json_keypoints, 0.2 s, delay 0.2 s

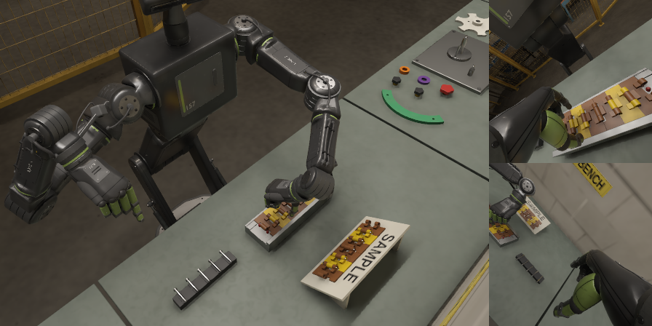R 314 -400 350, 5 -2 -100, 97 25 4, 59, tips 15 -5 125, 16 95 127, 6 44 74, -10 40 66, -21 39 59. L 430 -14 84, 1 -2 -100, 99 11 1, 35, tips 15 -11 124, 15 -80 125, 7 -43 74, -10 -40 65, -22 -40 58. Base. Camera 872 -555 1066, -49 45 -75, 70 72 -3
{"right": {"points": [307.9, -396.9, 469.5, 276.2, -409.8, 348.0, 352.2, -389.8, 351.5], "thumb": [15.3, -4.6, 124.5], "index": [15.6, 94.5, 126.9], "middle": [6.0, 43.7, 73.8], "ring": [-10.0, 40.1, 66.3], "little": [-21.3, 39.0, 59.1]}, "left": {"points": [428.8, -11.2, 204.2, 457.4, -10.8, 84.4, 402.4, -17.2, 84.0], "thumb": [15.0, -11.1, 124.5], "index": [15.3, -79.7, 125.2], "middle": [6.6, -43.4, 73.8], "ring": [-9.7, -40.3, 64.6], "little": [-21.7, -39.5, 57.9]}, "base": [0.0, 0.0, 0.000]}

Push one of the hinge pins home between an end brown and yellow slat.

{"right": {"points": [325.9, -388.7, 360.1, 328.1, -409.3, 238.2, 369.3, -367.2, 246.3], "thumb": [15.8, 13.2, 110.2], "index": [15.0, 86.8, 120.2], "middle": [6.0, 43.7, 74.6], "ring": [-9.8, 40.6, 66.2], "little": [-21.3, 39.0, 60.1]}, "left": {"points": [437.1, 110.7, 207.3, 466.7, 111.3, 88.1, 421.0, 85.6, 88.2], "thumb": [15.0, -13.9, 124.0], "index": [15.3, -79.9, 125.1], "middle": [6.6, -43.5, 73.5], "ring": [-9.7, -40.3, 65.4], "little": [-20.7, -39.5, 59.2]}}
